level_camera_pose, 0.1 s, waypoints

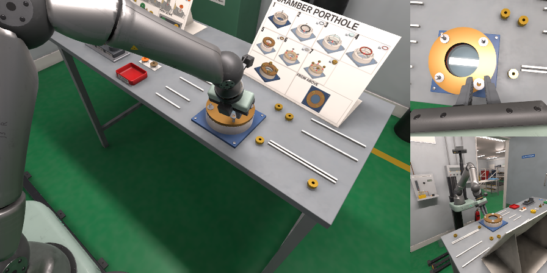R 96 526 544, 21 91 37, 86 0 -50, 20. Base. Camera 621, 2 76 65, 100 -2 0
R524632386521591537586500450020 B500500500

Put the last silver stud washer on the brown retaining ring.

R525633387521590537587500450018
